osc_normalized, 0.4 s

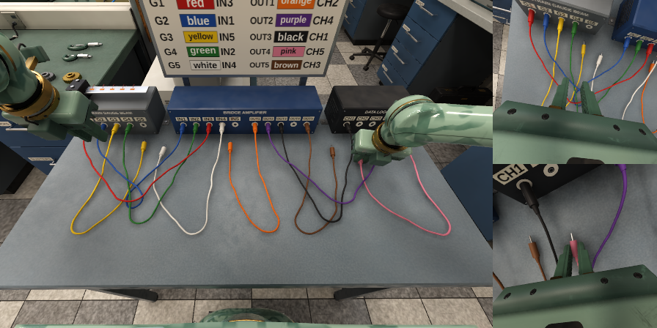R 514 -315 15, 34 -6 -94, -19 -98 0, 12. L 465 319 153, 34 0 -94, 0 -100 0, 23. Base. Head 0 53. Camera 153 0 471, 60 0 -80, 0 -100 0

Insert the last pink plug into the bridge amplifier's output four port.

[-0.057, 0.022, 0.272, 0.002, 0.000, 0.013, 1.00, 0.000, 0.000, 0.000, 0.000, 0.000, 0.000, 0.59, 0.000, 0.000, 0.000, 0.000, 0.000]
